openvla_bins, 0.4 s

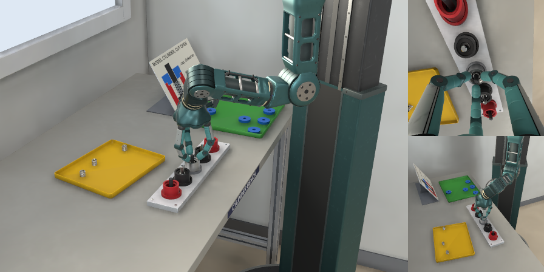R -32 47 1460, 0 89 45, 33 42 -84, 23, tips 0 -20 152, 17 10 152, -17 10 153. Base. Camera 1576, 1 -90 -45

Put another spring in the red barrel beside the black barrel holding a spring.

108 106 121 128 123 126 40 128 128 128 128 128 128 128 128 128 128 128 128
